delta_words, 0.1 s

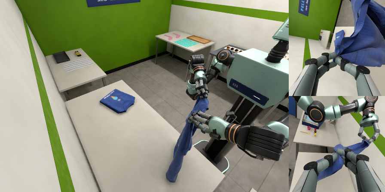R 324 477 531, 3 44 -90, -75 -58 -31, 0, tips 0 -5 142, 12 7 144, -12 8 144. L 204 447 346, -48 51 71, 48 83 -27, 0, tips 0 4 141, 12 -8 145, -12 -6 144. Base. Camera 1895, 0 67 75, 100 0 0

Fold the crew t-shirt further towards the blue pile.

R left 10 down 28 away 6 tipaway 3 cw 5 tipright 1t500520488i500482491m500483492 L left 9 down 28 away 5 tipnear 1 tipright 2t500481488i500519491m500516492 B500500500
